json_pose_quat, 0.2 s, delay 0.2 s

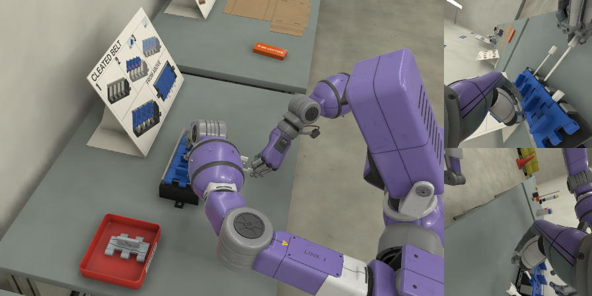R 461 -194 879, 57 6 -82, -11 99 0, 1, tips 15 35 124, 16 59 125, 7 44 65, -9 34 65. L 640 -140 935, 47 3 -88, -7 100 0, 23, tips 16 -28 124, 24 -65 125, 6 -66 125, -10 -40 66. Base. Camera 322 687 1818, 19 -69 -70, -94 -33 7
{"right": {"position": [0.461, -0.194, 0.879], "rotation": [0.301, -0.053, 0.952, 0.017], "gripper": 0.001, "thumb": [0.015, 0.035, 0.124], "index": [0.016, 0.059, 0.125], "middle": [0.007, 0.044, 0.065], "ring": [-0.009, 0.034, 0.065]}, "left": {"position": [0.640, -0.140, 0.935], "rotation": [0.243, -0.035, 0.969, 0.007], "gripper": 0.023, "thumb": [0.016, -0.028, 0.124], "index": [0.024, -0.065, 0.125], "middle": [0.006, -0.066, 0.125], "ring": [-0.010, -0.040, 0.066]}, "base": [0.000, 0.000, 0.000]}

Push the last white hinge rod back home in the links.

{"right": {"position": [0.461, -0.195, 0.879], "gripper": 0.000, "thumb": [0.020, 0.070, 0.105], "index": [0.023, 0.023, 0.105], "ring": [-0.009, 0.035, 0.065]}, "left": {"position": [0.637, -0.096, 0.932], "rotation": [0.258, -0.048, 0.965, 0.013], "gripper": 0.022, "middle": [0.006, -0.066, 0.126], "ring": [-0.010, -0.039, 0.066]}}
